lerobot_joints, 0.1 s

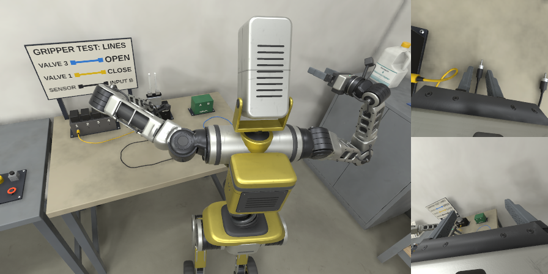R joints 24 58 57 140 -80 86 33, 299 -298 451, 88 47 -7, 45 -86 -24, 110. L joints -61 122 26 100 -44 36 -72, 434 288 16, 12 -44 -89, -96 -26 0, 30. Torso joints 385. Base. Camera -490 242 860, 72 -12 -68, -10 -99 7
{"right_j1.pos": 24.0, "right_j2.pos": 57.8, "right_j3.pos": 56.9, "right_j4.pos": 140.0, "right_j5.pos": -79.6, "right_j6.pos": 85.5, "right_j7.pos": 33.2, "right_grip.pos": 100, "left_j1.pos": -60.7, "left_j2.pos": 122.2, "left_j3.pos": 25.6, "left_j4.pos": 99.5, "left_j5.pos": -44.0, "left_j6.pos": 35.5, "left_j7.pos": -71.8, "left_grip.pos": 27, "t1.pos": 384.8, "forward.pos": 0.0, "left.pos": 0.0, "turn_left.pos": 0.0}

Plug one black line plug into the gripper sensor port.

{"right_j1.pos": 24.0, "right_j2.pos": 57.8, "right_j3.pos": 56.9, "right_j4.pos": 140.0, "right_j5.pos": -79.7, "right_j6.pos": 85.5, "right_j7.pos": 33.2, "right_grip.pos": 100, "left_j1.pos": -60.9, "left_j2.pos": 122.2, "left_j3.pos": 25.9, "left_j4.pos": 99.3, "left_j5.pos": -43.9, "left_j6.pos": 35.9, "left_j7.pos": -72.4, "left_grip.pos": 0, "t1.pos": 384.8, "forward.pos": 0.2, "left.pos": 0.0, "turn_left.pos": 0.0}
